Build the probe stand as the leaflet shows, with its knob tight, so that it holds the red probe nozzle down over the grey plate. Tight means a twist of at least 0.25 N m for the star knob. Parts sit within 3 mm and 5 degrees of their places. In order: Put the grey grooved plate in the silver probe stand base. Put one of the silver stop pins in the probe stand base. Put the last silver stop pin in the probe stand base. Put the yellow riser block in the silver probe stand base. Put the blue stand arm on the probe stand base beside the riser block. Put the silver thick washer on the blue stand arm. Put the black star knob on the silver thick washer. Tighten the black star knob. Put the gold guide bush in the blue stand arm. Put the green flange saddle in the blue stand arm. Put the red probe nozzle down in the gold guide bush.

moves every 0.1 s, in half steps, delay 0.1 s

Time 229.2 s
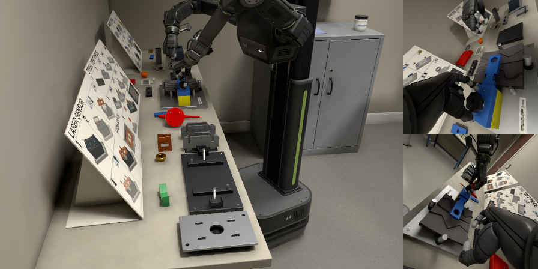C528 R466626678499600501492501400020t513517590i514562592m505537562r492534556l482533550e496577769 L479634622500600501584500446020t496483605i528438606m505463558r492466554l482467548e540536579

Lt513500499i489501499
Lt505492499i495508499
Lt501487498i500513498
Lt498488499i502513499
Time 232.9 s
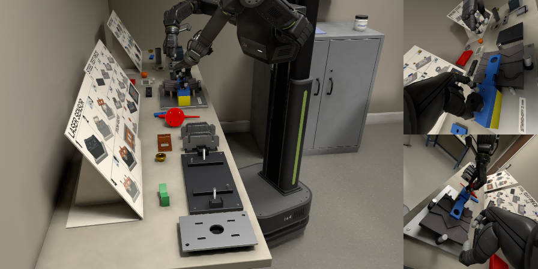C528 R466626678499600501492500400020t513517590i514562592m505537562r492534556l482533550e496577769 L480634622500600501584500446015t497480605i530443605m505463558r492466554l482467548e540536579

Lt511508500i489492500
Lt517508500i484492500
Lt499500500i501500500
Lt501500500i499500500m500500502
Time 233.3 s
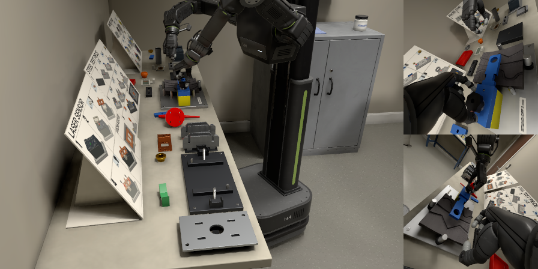C528 R466626678499600501492501400020t513517590i514562592m505537562r492534556l482533550e496577769 L479634622500600501584500446025t504486605i521434606m505463558r492466554l482467548e540536579

Lt506501500i494499500m500500504r499500501l500500502
hold
hold
Lr500500501
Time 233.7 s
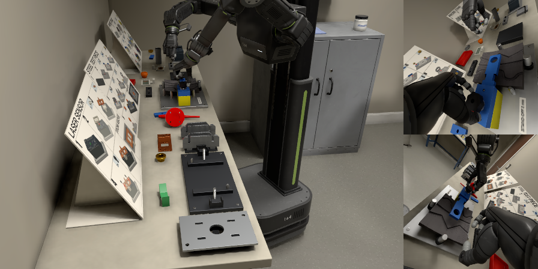C528 R466626678499600501492500400020t513517590i514562592m505537562r492534556l482533550e496577769 L479634622500600501584500446027t510488605i516433606m505463562r492466555l482467549e540536579

Lt501503500i500496500m500500504r500500502
Lt500510501i501492501m499495521r500503511l501502505
Lt500516500i503483500m498474538r499489535l500499523
Lt500517498i504484499m498452537r497465545l497478539
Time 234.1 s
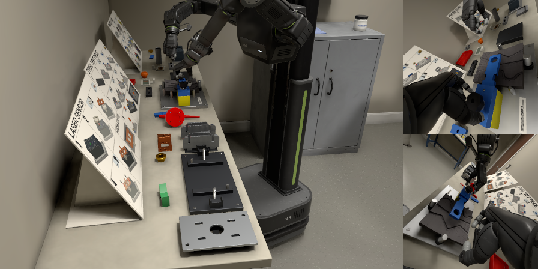C528 R466626678499600501492501400020t513517590i514562592m505537562r492534556l482533550e496577769 L479634622500600501584500446033t513492605i514429606m505464568r491467558l482467551e540536579

Lt500513498m496454523r498444535l493449532
Li502494498m499469509r499452514l494449515
Lm501471506
Lm501470504r500490498l500486495
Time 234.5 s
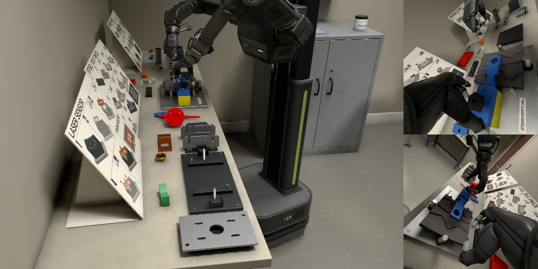C528 R467626678499600501492500400020t513517590i514562592m505537562r492534556l482533550e496577769 L480632622499600501584501446070t512509604i517414605m503438601r489420604l477427591e541535579

Lm502468503
L497510503500496497500t500498501i500499500m501478499r500501500l500498499
L504498501500490500500t500499500i500498499m500497499r500501500l500499500
L507496501500478500500t500498501i501500500m499506501r500502500l500501501e504518474
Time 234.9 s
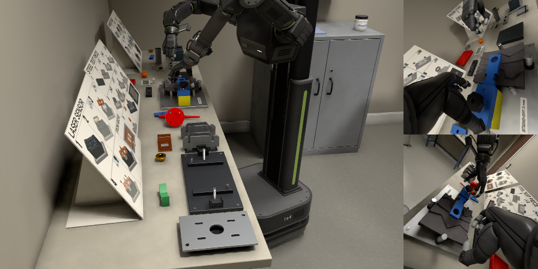C528 R466626678500600501492501400020t513517590i514562592m505537562r492534556l482533550e496577769 L479634622501600501584500446081t512510603i517414605m504406605r489411602l477413586e540536579

L507500498500466500500i500501500m499508501
L501504499500458500500t500497501i500503501m499507501r500503500l500502501
L499504499500454500500t500495501i500504501m500501500
L500502500500452500500t500498500i500503500m500501500
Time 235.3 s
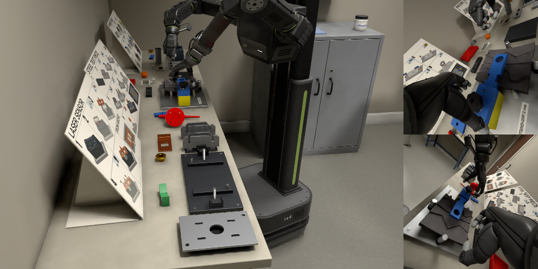C528 R466626678499600501492500400020t513517590i514562592m505537562r492534556l482533550e496577769 L479634622501600501592500460081t512507604i518414605m503413605r489413602l477415587e541541573

L501500501500452500500t500498500i500501500r500503500l500502501e488522495
L503500500500452500500t500494501i500502500m500503500r500505500l500503502
L503502500500452500500t500498500i500501500m500502500r500501500l500498499
L501504499500452500500t500496500i500504500m500505500r500504500l500501501
